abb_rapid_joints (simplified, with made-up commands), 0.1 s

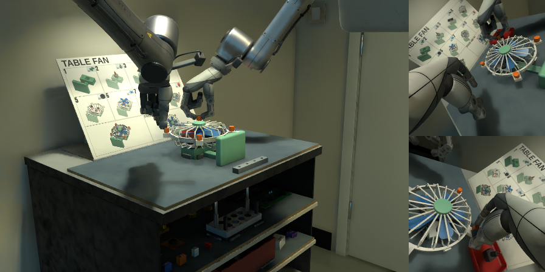R joints 83 39 -125 83 23 -2 80, 695 -83 90, 0 0 -100, 61 79 0, 1, tips 18 38 122, 19 64 124, 7 48 72, -11 46 64. L joints 80 52 -119 115 11 -44 107, 586 122 118, 0 0 -100, -93 38 0, 15, tips 16 -28 122, 18 -73 123, 7 -47 80, -11 -44 71. Torso joints 835. Camera -245 675 346, 75 -62 -25, -64 -77 -2
T_ROB_R: MoveAbsJ [83.2,38.6,-124.7,82.6,22.6,-1.9,79.8], v10, fine, tool0;
T_ROB_R: g_MoveTo 1.4;
T_ROB_R: Set_thumb [17.6,38.3,122.4];
T_ROB_R: Set_index [19.0,63.9,124.0];
T_ROB_R: Set_middle [7.3,47.9,71.5];
T_ROB_R: Set_ring [-10.8,45.6,63.7];
T_ROB_L: MoveAbsJ [79.6,51.5,-119.3,115.1,11.3,-43.5,106.5], v10, fine, tool0;
T_ROB_L: g_MoveTo 15.4;
T_ROB_L: Set_thumb [16.1,-28.4,121.6];
T_ROB_L: Set_index [17.5,-73.1,123.3];
T_ROB_L: Set_middle [7.1,-46.7,79.7];
T_ROB_L: Set_ring [-10.8,-43.6,70.8];
Set_torso [834.9];

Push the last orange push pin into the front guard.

T_ROB_R: MoveAbsJ [83.1,38.5,-124.7,82.3,22.6,-1.8,79.7], v20, fine, tool0;
T_ROB_R: g_MoveTo 0.6;
T_ROB_R: Set_thumb [16.6,42.0,121.4];
T_ROB_R: Set_index [18.9,59.3,121.6];
T_ROB_R: Set_ring [-10.8,45.6,63.6];
T_ROB_L: g_MoveTo 15.6;
T_ROB_L: Set_thumb [16.4,-28.3,121.6];
T_ROB_L: Set_middle [7.1,-46.7,79.8];
T_ROB_L: Set_ring [-10.8,-43.3,70.4];
